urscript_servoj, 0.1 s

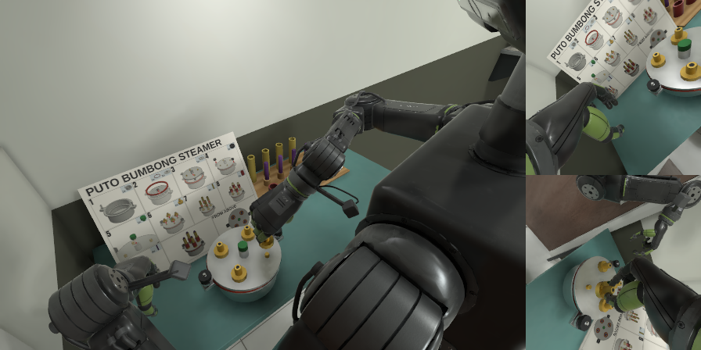R joints 77 14 -88 126 46 -67 15, 320 112 986, 41 2 -91, -5 100 0, 4, tips 17 33 124, 16 60 125, 7 45 63, -10 43 56, -22 42 51. L joints 9 25 33 127 50 -112 -21, 369 370 972, 0 0 -100, -93 35 0, 41, tips 15 -19 124, 23 -75 125, 6 -75 125, -10 -40 66, -22 -39 60. Torso joints 454. Base. Camera 11 356 1470, 61 -49 -62, -66 -75 -6
servoj([1.3522, 0.2448, -1.5442, 2.1985, 0.8112, -1.1674, 0.2631]) # right
rq_move(244) # right
set_thumb([0.017, 0.033, 0.124]) # right
set_index([0.016, 0.060, 0.125]) # right
set_middle([0.007, 0.045, 0.063]) # right
set_ring([-0.010, 0.043, 0.056]) # right
set_little([-0.022, 0.042, 0.051]) # right
servoj([0.1638, 0.4401, 0.5758, 2.2099, 0.8697, -1.9606, -0.3643]) # left
rq_move(147) # left
set_thumb([0.015, -0.019, 0.124]) # left
set_index([0.023, -0.075, 0.125]) # left
set_middle([0.006, -0.075, 0.125]) # left
set_ring([-0.010, -0.040, 0.066]) # left
set_little([-0.022, -0.039, 0.060]) # left
set_torso([0.454])
set_base([0.000, 0.000, 0.0000])

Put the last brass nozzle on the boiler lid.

servoj([1.3192, 0.2350, -1.5713, 2.1927, 0.7617, -1.1493, 0.2623]) # right
rq_move(255) # right
set_thumb([0.018, 0.043, 0.121]) # right
set_index([0.017, 0.052, 0.122]) # right
set_little([-0.021, 0.042, 0.051]) # right
servoj([0.1642, 0.4392, 0.5748, 2.2106, 0.8692, -1.9609, -0.3635]) # left
set_index([0.023, -0.074, 0.125]) # left
set_little([-0.021, -0.039, 0.060]) # left
set_base([0.000, 0.000, -0.0004])
